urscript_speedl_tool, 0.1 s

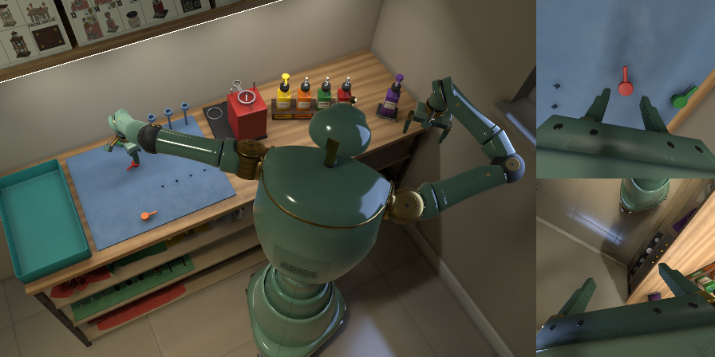R 576 1265 1032, 0 100 0, -95 0 32, 110. L -474 1575 1138, 0 100 0, -60 0 80, 52. Base. Camera 2451, 3 83 55, 100 -4 0

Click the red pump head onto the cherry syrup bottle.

speedl(in_tool([0.000, 0.000, 0.000, 0.00, 0.00, 0.00]), a=5) # right
rq_move(0) # right
speedl(in_tool([-0.006, -0.002, 0.054, 0.00, 0.00, 0.00]), a=5) # left
rq_move(134) # left
set_base([0.000, 0.000, 0.00])
